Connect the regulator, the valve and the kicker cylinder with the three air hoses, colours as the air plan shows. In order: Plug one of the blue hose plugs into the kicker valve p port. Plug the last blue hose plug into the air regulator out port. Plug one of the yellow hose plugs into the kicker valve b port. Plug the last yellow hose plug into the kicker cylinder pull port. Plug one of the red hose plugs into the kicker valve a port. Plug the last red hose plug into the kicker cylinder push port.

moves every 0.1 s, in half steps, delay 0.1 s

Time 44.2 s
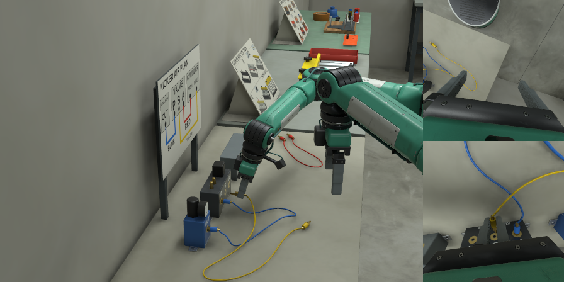C523 R521725660477597506476500403012e589656730 L565651541500600501493501400110e616619467

R499498501
R496498504
R494500508
R494500508
R494498508
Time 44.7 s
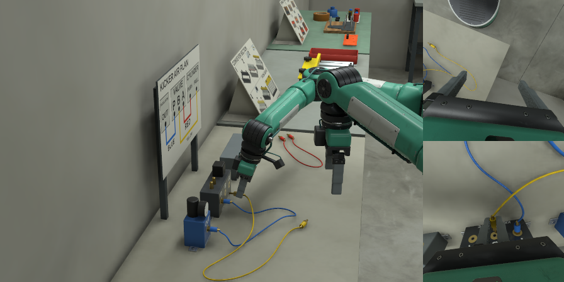C523 R520725661477597506476500403012e589657730 L565651541500600501493501400110e616619467

R493498507
R491498506
R493498504
R493498504
R492498503
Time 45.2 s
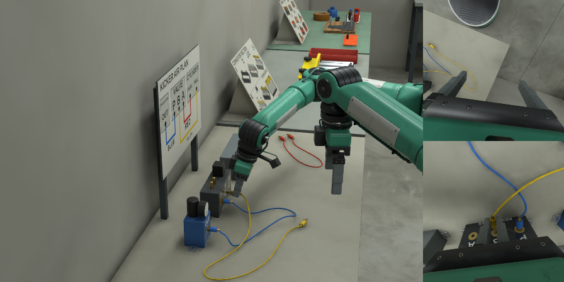C523 R517725662477597506476500403012e589657730 L565651541500600501493501400110e616619467

R492498503
R489496503
R489496503
R486496506
R487496504
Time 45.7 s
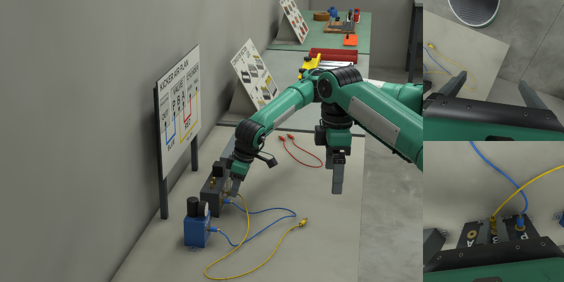C523 R515726663478597506476500403012e588657728 L565651541500600501493501400110e616619467

R484496504
R480496506
R477496506
hold
R484496504
